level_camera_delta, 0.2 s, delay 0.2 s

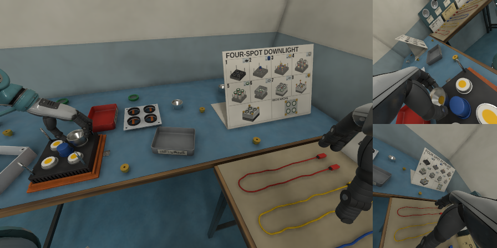R 208 188 116, 0 100 0, 46 0 89, 96, tips 15 -12 123, 21 106 124, 4 106 125. L -360 356 350, 0 100 0, -94 0 -33, 46, tips 16 -15 124, 22 -76 125, 4 -77 125. Base. Camera 439, 0 66 75, 100 0 0

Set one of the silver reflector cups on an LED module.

L500501500500500500507t500503500i500497500m500496500 B500500500
